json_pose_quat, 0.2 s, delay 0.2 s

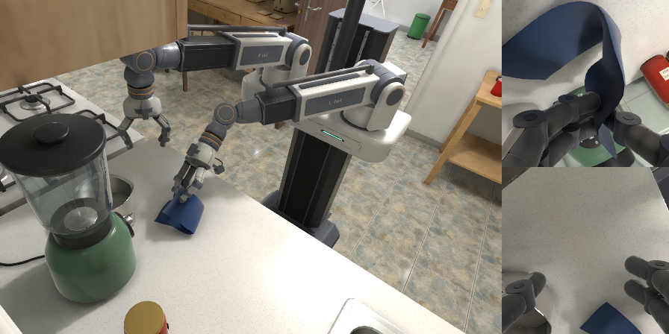R 618 -240 127, 1 0 -100, -87 49 -1, 69, tips 0 -43 146, 12 42 146, -12 42 147. L 666 -60 79, 83 14 -55, 18 85 49, 0, tips 0 20 144, 12 4 145, -12 7 143. Camera 1057 372 688, -65 -39 -65, -60 79 12
{"right": {"position": [0.618, -0.240, 0.127], "rotation": [0.002, -0.504, 0.864, -0.003], "gripper": 0.069, "thumb": [0.000, -0.043, 0.146], "index": [0.012, 0.042, 0.146], "middle": [-0.012, 0.042, 0.147]}, "left": {"position": [0.666, -0.060, 0.079], "rotation": [0.440, 0.199, 0.856, 0.182], "gripper": 0.000, "thumb": [0.000, 0.020, 0.144], "index": [0.012, 0.004, 0.145], "middle": [-0.012, 0.007, 0.143]}}

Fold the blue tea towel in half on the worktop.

{"right": {"gripper": 0.068, "thumb": [0.000, -0.044, 0.146], "index": [0.012, 0.042, 0.147]}, "left": {"position": [0.663, -0.081, 0.055], "rotation": [0.335, 0.395, 0.823, 0.235], "thumb": [0.000, 0.011, 0.140], "index": [0.012, 0.012, 0.140], "middle": [-0.012, 0.011, 0.141]}}
